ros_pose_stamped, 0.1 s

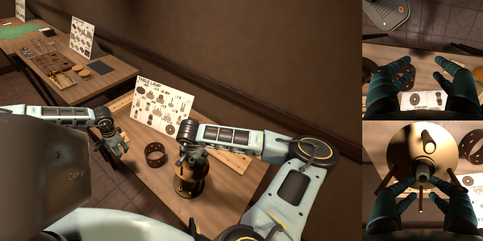R 432 -197 250, 24 -17 -96, 59 80 0, 26, tips 19 -21 131, 19 21 131, -19 21 131, -19 -20 130. L 478 157 195, 1 2 -100, 54 84 2, 45, tips 19 31 131, 19 -30 131, -19 -31 131, -19 31 131. Base. Camera 55 -135 857, 69 0 -72, 2 -100 2
right_pose: {position: {x: 0.4322, y: -0.1972, z: 0.2496}, orientation: {x: 0.310, y: 0.939, z: -0.045, w: 0.142}}
right_gripper: {position: 0.0257}
right_thumb: {thumb_x: 0.0186, thumb_y: -0.0208, thumb_z: 0.1308}
right_index: {index_x: 0.0186, index_y: 0.0211, index_z: 0.1308}
right_middle: {middle_x: -0.0186, middle_y: 0.0209, middle_z: 0.1309}
right_ring: {ring_x: -0.0186, ring_y: -0.0202, ring_z: 0.1305}
left_pose: {position: {x: 0.4783, y: 0.1569, z: 0.1949}, orientation: {x: 0.281, y: 0.960, z: 0.011, w: 0.004}}
left_gripper: {position: 0.0454}
left_thumb: {thumb_x: 0.0189, thumb_y: 0.0312, thumb_z: 0.1311}
left_index: {index_x: 0.0186, index_y: -0.0305, index_z: 0.1307}
left_middle: {middle_x: -0.0186, middle_y: -0.0309, middle_z: 0.1313}
left_ring: {ring_x: -0.0186, ring_y: 0.0305, ring_z: 0.1311}
base: {forward: 0.0000, left: 0.0000, turn_left: 0.000}

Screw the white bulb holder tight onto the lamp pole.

right_pose: {position: {x: 0.4330, y: -0.1953, z: 0.2390}, orientation: {x: 0.272, y: 0.951, z: -0.040, w: 0.144}}
right_gripper: {position: 0.0255}
right_index: {index_x: 0.0186, index_y: 0.0207, index_z: 0.1303}
right_ring: {ring_x: -0.0186, ring_y: -0.0199, ring_z: 0.1306}
left_pose: {position: {x: 0.4784, y: 0.1568, z: 0.1948}, orientation: {x: 0.281, y: 0.960, z: 0.011, w: 0.004}}
left_gripper: {position: 0.0456}
left_thumb: {thumb_x: 0.0189, thumb_y: 0.0303, thumb_z: 0.1313}
left_index: {index_x: 0.0186, index_y: -0.0302, index_z: 0.1307}
left_middle: {middle_x: -0.0186, middle_y: -0.0303, middle_z: 0.1314}
left_ring: {ring_x: -0.0186, ring_y: 0.0309, ring_z: 0.1312}
base: {forward: 0.0002, left: 0.0000, turn_left: 0.000}
